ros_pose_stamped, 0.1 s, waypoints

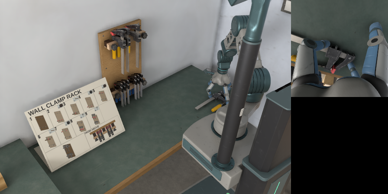R 417 -331 18, -1 0 -100, -28 -96 1, 83, tips 0 -51 157, 111 0 148, 0 51 157, -111 0 149. Base. Camera -533 855 1119, 65 -45 -61, -57 -82 0
pose: {position: {x: 0.4168, y: -0.3313, z: 0.0176}, orientation: {x: 0.990, y: -0.141, z: -0.007, w: 0.002}}
gripper: {position: 0.0829}
thumb: {thumb_x: 0.0000, thumb_y: -0.0506, thumb_z: 0.1569}
index: {index_x: 0.1113, index_y: 0.0000, index_z: 0.1480}
middle: {middle_x: 0.0000, middle_y: 0.0513, middle_z: 0.1572}
ring: {ring_x: -0.1109, ring_y: 0.0000, ring_z: 0.1488}
base: {forward: 0.0000, left: 0.0000, turn_left: 0.000}

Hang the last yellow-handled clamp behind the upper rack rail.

pose: {position: {x: 0.4168, y: -0.3313, z: 0.0256}, orientation: {x: 0.990, y: -0.139, z: -0.007, w: 0.001}}
gripper: {position: 0.0687}
thumb: {thumb_x: 0.0000, thumb_y: -0.0270, thumb_z: 0.1510}
index: {index_x: 0.0994, index_y: 0.0000, index_z: 0.1547}
middle: {middle_x: 0.0000, middle_y: 0.0147, middle_z: 0.1462}
ring: {ring_x: -0.1049, ring_y: 0.0000, ring_z: 0.1528}
base: {forward: -0.0002, left: 0.0000, turn_left: 0.000}
